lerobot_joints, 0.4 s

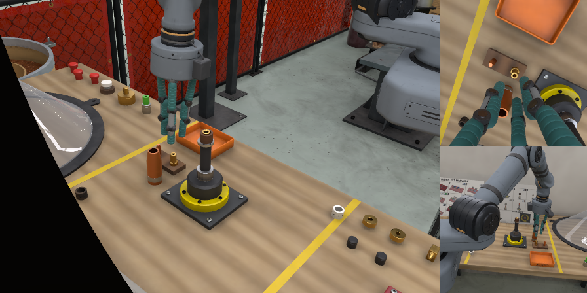R joints -3 -46 50 80 -13 53 -114, 518 362 99, 4 6 -100, -53 -85 -7, 28. Torso joints 782. Base. Camera 55 963 558, 42 -73 -55, -85 -52 4
{"j1.pos": -2.8, "j2.pos": -46.4, "j3.pos": 49.9, "j4.pos": 80.3, "j5.pos": -13.0, "j6.pos": 53.3, "j7.pos": -113.7, "grip.pos": 22, "t1.pos": 782.0, "forward.pos": 0.0, "left.pos": 0.0, "turn_left.pos": 0.0}

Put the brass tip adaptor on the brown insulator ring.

{"j1.pos": -6.4, "j2.pos": -41.7, "j3.pos": 56.6, "j4.pos": 74.3, "j5.pos": -14.8, "j6.pos": 57.5, "j7.pos": -120.8, "grip.pos": 22, "t1.pos": 782.1, "forward.pos": -0.2, "left.pos": 0.1, "turn_left.pos": 0.0}
